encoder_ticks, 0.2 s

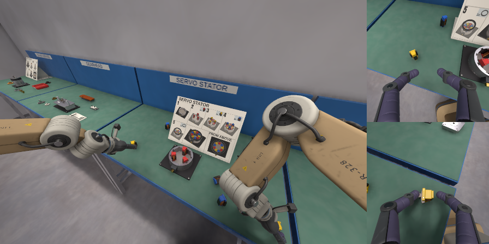R joints 97 -3 -144 122 -72 3 34, 226 -338 56, -9 -64 -77, -99 13 0, 35, tips 0 -26 146, 0 26 147. L joints 100 45 -116 110 -42 -32 -135, 525 259 151, 65 -11 -75, -17 -99 0, 38, tips 0 28 146, 0 -27 146. Torso joints 546. Base. Head -1 37. Camera 106 -1 610, 80 -2 -60, -2 -100 0
3154,2015,410,3431,1229,2079,2440,35,0,-26,146,0,26,147,3184,2558,728,3295,1573,1682,514,38,0,28,146,0,-27,146,546,0,0,2048,2033,2465

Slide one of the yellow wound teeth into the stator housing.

3155,2015,410,3432,1229,2078,2441,28,0,-21,146,0,20,147,3183,2557,728,3293,1574,1682,513,39,0,28,146,0,-28,146,546,0,0,2048,2033,2465
